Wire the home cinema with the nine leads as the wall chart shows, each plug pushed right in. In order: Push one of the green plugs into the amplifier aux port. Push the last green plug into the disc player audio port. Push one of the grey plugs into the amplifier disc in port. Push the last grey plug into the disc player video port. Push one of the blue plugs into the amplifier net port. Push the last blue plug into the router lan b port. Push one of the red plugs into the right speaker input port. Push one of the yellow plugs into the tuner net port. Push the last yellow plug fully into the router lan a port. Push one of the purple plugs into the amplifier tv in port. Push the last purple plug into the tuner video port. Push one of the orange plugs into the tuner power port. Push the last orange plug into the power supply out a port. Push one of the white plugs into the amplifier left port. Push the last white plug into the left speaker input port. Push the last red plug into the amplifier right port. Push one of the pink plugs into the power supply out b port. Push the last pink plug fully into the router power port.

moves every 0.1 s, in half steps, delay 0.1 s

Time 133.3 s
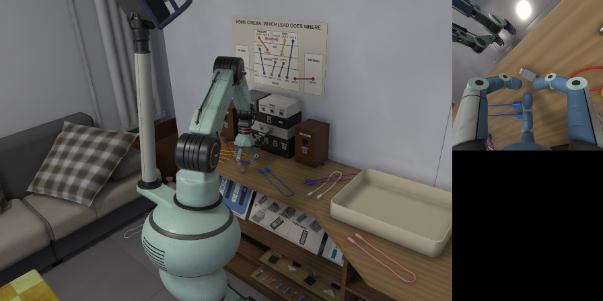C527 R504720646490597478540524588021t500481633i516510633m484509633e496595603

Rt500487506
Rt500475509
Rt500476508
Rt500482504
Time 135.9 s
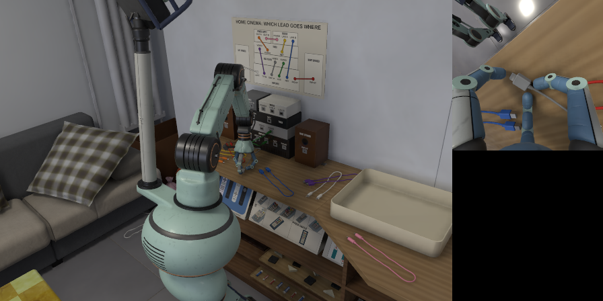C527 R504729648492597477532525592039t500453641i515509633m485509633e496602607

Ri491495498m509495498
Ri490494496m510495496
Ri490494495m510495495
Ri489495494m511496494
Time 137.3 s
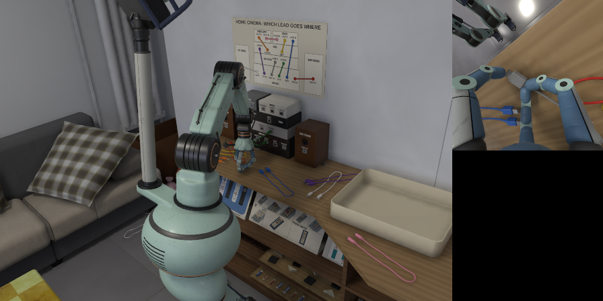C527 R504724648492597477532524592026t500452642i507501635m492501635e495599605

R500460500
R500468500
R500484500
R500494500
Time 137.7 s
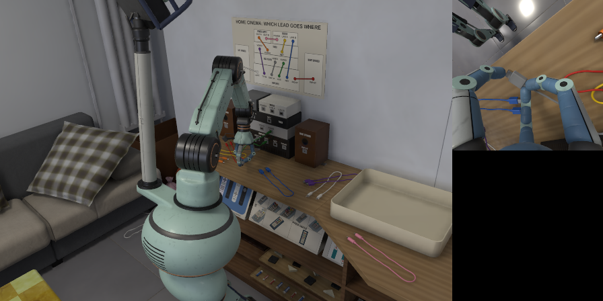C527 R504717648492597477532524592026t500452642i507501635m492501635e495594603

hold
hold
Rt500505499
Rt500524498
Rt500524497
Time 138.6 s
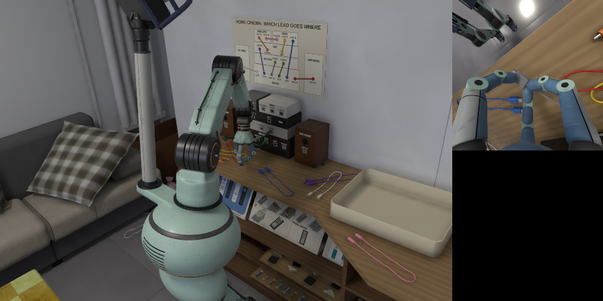C527 R504717648492597477532525592015t500472643i508506637m493505637e495594603

Rt500523492m510492492
hold
hold
hold
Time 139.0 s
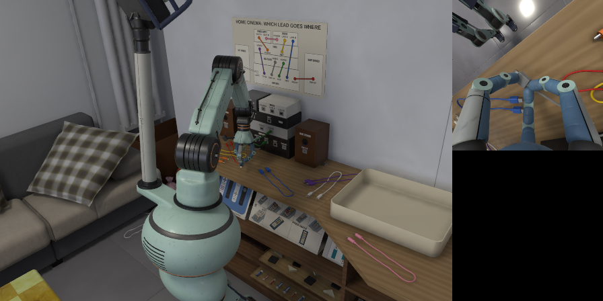C527 R504717648492597477532525592013t500476646i508507637m493506637e495594603

R500484500501496498500
R497468501502490496500
R496464500500480494500
R493468501500470489500
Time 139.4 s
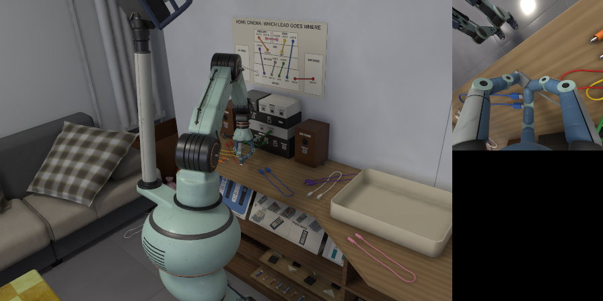C527 R504713648495597477527523593012t500477645i508507637m493506637e493592602

R488472502500460485500
R488472504500452483500
R488474504500450483500
R488474502498450484500
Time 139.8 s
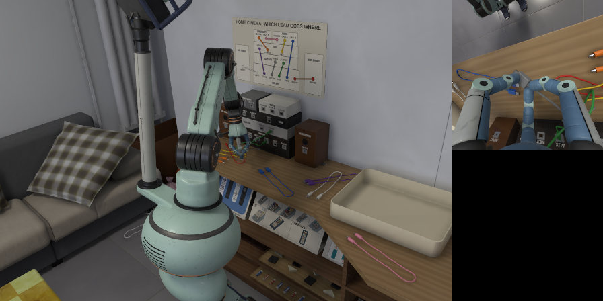C527 R502706648515597480495521598012t500477645i508507637m493506637e485584599

R488476502496450483500
R488476504496450483500
R488478504498450484500
R490478504496450483500
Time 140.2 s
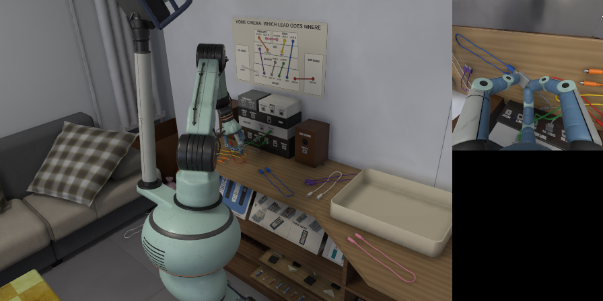C527 R500701649531594485466526591012t500477645i508507637m493506637e480581598

R492480503496450483500
R493482506496450483500
R494484509493450484500
R497486512493450484500
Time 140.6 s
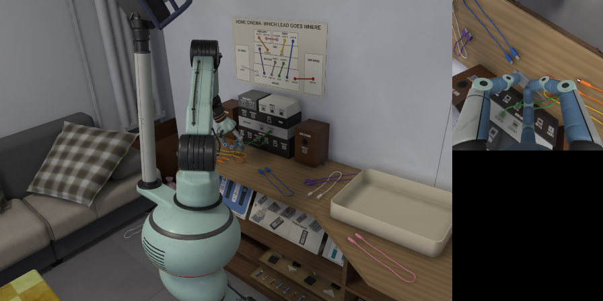C527 R499697650546589497438534571012t500477645i508507637m492506637e475577595

R499488513494450483500
R503490514494452483500
R503492519492452484500
R507494520492452484500
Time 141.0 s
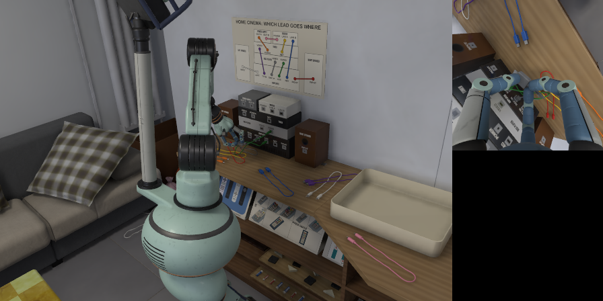C527 R500694655555582513421547538012t500477645i508506637m492506637e472574593

R512496524492452482500
R515498528490452481500
R518502531490450481500
R521504534490452481500
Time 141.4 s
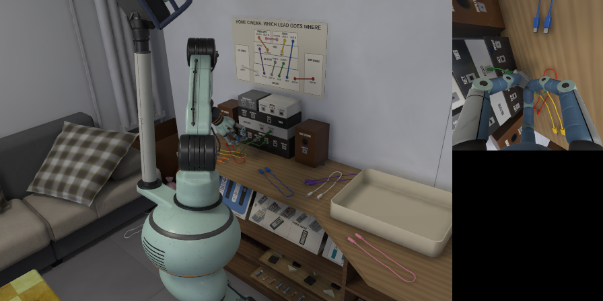C527 R502693660559577526419559509012t500478645i508506637m492506637e473575593

R523506540491452479500
R526508543491452479500t500478509i489496493m511497493
R529510544491456479500t500470511
R531510547491456479500t500469510i489498493m512499493
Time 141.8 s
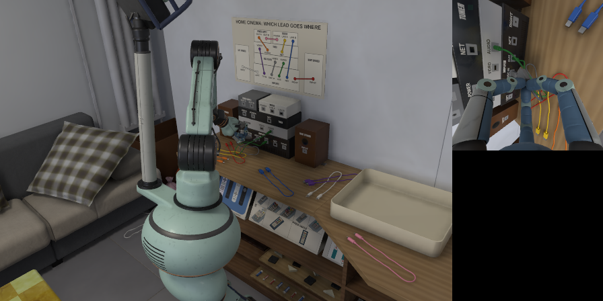C527 R508695669557570542432569477007t500480644i507501636m492501636e475577595

R531510545492462482500t500489502
R534508544493468484500t500509497
R534508544496476490500t500513497
R537504541497484492500
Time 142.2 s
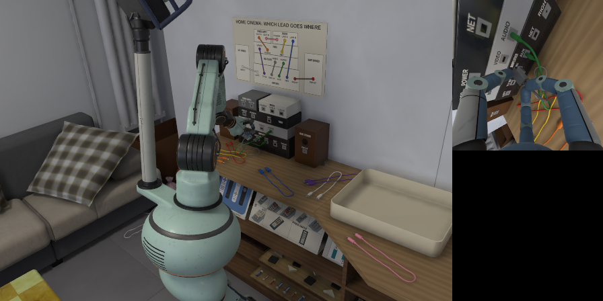C527 R514697679554566552450575456015t500467648i507501636m492501636e480582599

R531504534
R523502524
R513502512
R505500504
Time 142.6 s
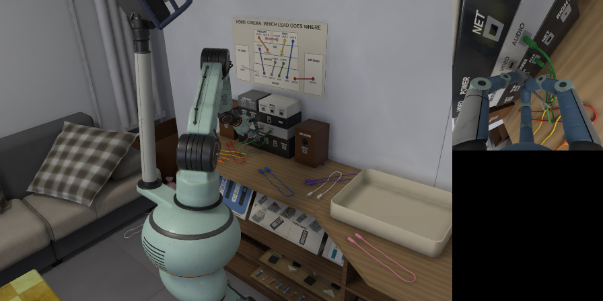C527 R520698686553566554454575453012t500473647i507501636m492501636e484586601

hold
hold
Rt500504499
hold
hold
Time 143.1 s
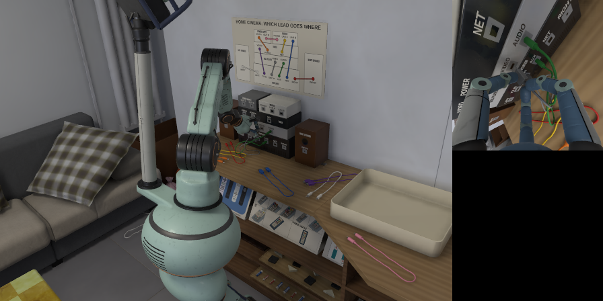C527 R521698686553566554454575453010t500474646i507501636m492501636e484586601

Rt500501500
hold
Rt500502499
hold
hold
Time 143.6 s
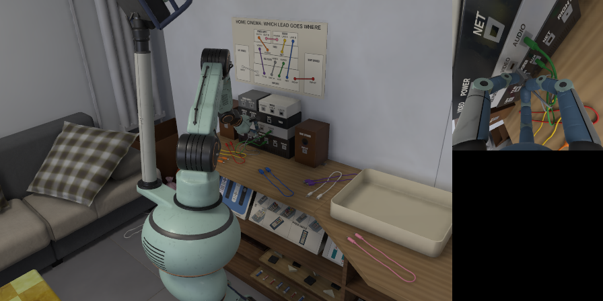C527 R521698686553566554454575453009t500477646i507501636m492501636e484586601

hold
Rt500510497
Rt500517493
Rt500520491
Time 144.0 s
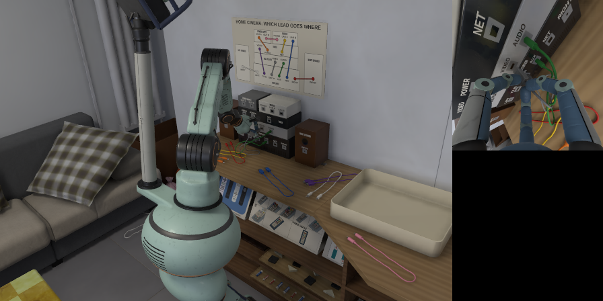C527 R521698686553566554454575453004t500484643i507502636m492501636e484586601

Rt500515492
Rt500507494i489496492
Rt500499497m511496492
hold
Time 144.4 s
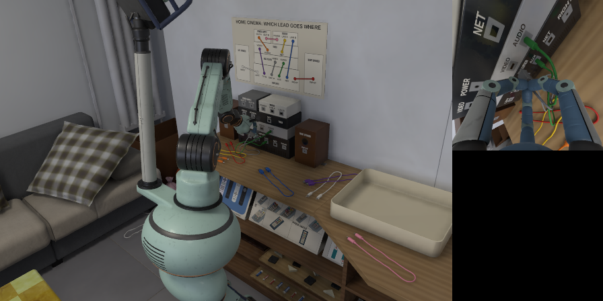C527 R521698686553566554454575453000t500492638i507504637m493503636e484586601

Rt500493502
Rt500494500
Rt500493499i489498492m511499493
Rt500493499
